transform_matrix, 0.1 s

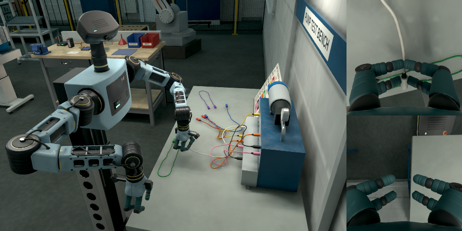R 345 -401 184, 0 0 -100, 1 100 0, 29, tips 19 -22 109, 19 23 109, -19 23 109, -19 -23 109. L 380 105 50, 1 -1 -100, -35 -94 0, 0, tips 19 4 108, 19 -6 107, -19 -12 108, -19 12 108. Base. Camera 673 -991 917, -26 83 -50, 96 26 -6
right matrix: -1.000 0.010 0.001 0.345 0.010 1.000 0.000 -0.401 -0.001 0.000 -1.000 0.184; gripper: 0.029; thumb: 0.019 -0.022 0.109; index: 0.019 0.023 0.109; middle: -0.019 0.023 0.109; ring: -0.019 -0.023 0.109
left matrix: 0.937 -0.349 0.014 0.380 -0.349 -0.937 -0.009 0.105 0.016 0.004 -1.000 0.050; gripper: 0.000; thumb: 0.019 0.004 0.108; index: 0.019 -0.006 0.107; middle: -0.019 -0.012 0.108; ring: -0.019 0.012 0.108
base: 0.000 0.000 0.000

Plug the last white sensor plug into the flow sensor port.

right matrix: -1.000 0.010 0.001 0.345 0.010 1.000 -0.002 -0.401 -0.001 -0.002 -1.000 0.184
left matrix: 0.937 -0.350 0.007 0.394 -0.350 -0.937 -0.006 0.121 0.008 0.003 -1.000 0.099; thumb: 0.019 -0.008 0.097; index: 0.019 0.013 0.090; middle: -0.019 0.008 0.089; ring: -0.019 -0.008 0.089
